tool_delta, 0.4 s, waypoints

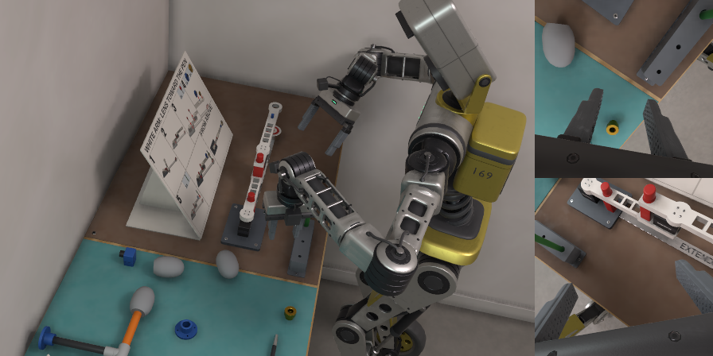R 252 1192 1448, -45 83 -33, -57 3 82, 108. L 165 1216 1131, -1 100 6, 98 0 19, 45. Base. Camera 2219, 7 68 73, 99 -10 0

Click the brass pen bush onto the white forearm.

R500500500 L434501502500501508500
